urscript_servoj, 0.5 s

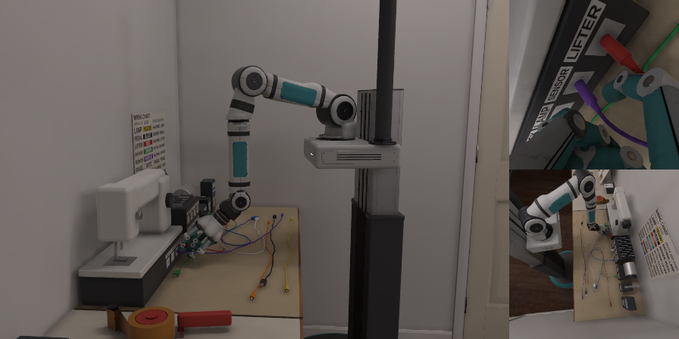R joints -20 67 113 11 -47 -145, 598 162 44, 72 12 -68, -64 48 -60, 35, tips 0 25 112, 25 -8 142, -16 -18 81, -16 23 143, -27 -8 147. Torso joints 814. Base. Camera 384 1657 561, -1 -99 -15, -100 1 0
servoj([-0.3557, 1.1726, 1.9707, 0.1960, -0.8227, -2.5239])
rq_move(198)
set_thumb([0.000, 0.025, 0.112])
set_index([0.025, -0.008, 0.142])
set_middle([-0.016, -0.018, 0.081])
set_ring([-0.016, 0.023, 0.143])
set_little([-0.027, -0.008, 0.147])
set_torso([0.814])
set_base([0.000, 0.000, 0.0000])

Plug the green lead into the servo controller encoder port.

servoj([-0.3890, 1.0028, 2.1521, -0.0403, -0.7977, -2.5166])
rq_move(186)
set_thumb([0.000, 0.028, 0.107])
set_index([0.037, -0.012, 0.147])
set_middle([-0.013, -0.017, 0.093])
set_ring([-0.022, 0.032, 0.147])
